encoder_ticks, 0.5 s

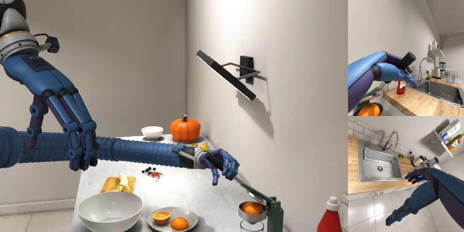R joints 124 18 -87 99 -94 92 -100, 623 111 580, 0 0 -100, 100 0 0, 116, tips 15 -27 139, 23 111 142, 6 111 142, -11 111 137. L joints -38 68 43 97 -5 33 127, 591 713 310, 61 -74 -28, -69 -32 -65, 26, tips 15 -20 144, 23 -62 142, 6 -62 143, -10 -63 138. Torso joints 396. Camera 1090 -230 768, -56 79 -24, 82 58 -1
3460,2257,1059,3171,984,3097,913,116,15,-27,139,23,111,142,6,111,142,-11,111,137,1616,2822,2535,3150,1996,2419,3495,26,15,-20,144,23,-62,142,6,-62,143,-10,-63,138,396

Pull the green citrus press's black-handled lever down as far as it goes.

3460,2258,1059,3172,984,3097,913,116,15,-27,139,23,111,142,6,111,142,-11,111,137,1634,2850,2474,3086,1943,2646,3381,24,15,-22,144,23,-61,142,6,-62,143,-10,-63,138,396
